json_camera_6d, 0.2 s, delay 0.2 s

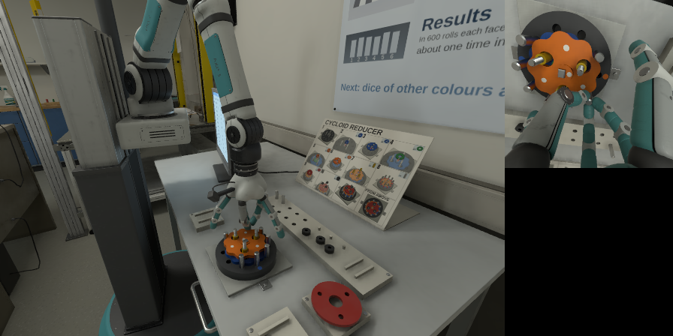R -10 149 620, 3 93 37, 24 -36 90, 7, tips 0 -11 146, 90 -29 145, 7 9 147, -7 10 146, -92 -30 144. Base. Camera 436, -3 -93 -37
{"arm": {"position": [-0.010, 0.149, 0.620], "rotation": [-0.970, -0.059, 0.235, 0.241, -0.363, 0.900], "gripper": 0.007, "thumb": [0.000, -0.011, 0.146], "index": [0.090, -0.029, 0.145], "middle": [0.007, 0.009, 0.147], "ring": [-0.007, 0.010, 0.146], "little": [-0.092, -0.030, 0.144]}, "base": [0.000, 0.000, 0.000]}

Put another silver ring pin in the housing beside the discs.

{"arm": {"position": [-0.010, 0.153, 0.621], "rotation": [-0.970, -0.059, 0.236, 0.241, -0.363, 0.900], "gripper": 0.009, "thumb": [0.000, -0.012, 0.146], "index": [0.090, -0.029, 0.145], "middle": [0.007, 0.010, 0.147], "ring": [-0.007, 0.011, 0.146], "little": [-0.091, -0.030, 0.145]}, "base": [0.000, 0.000, 0.000]}
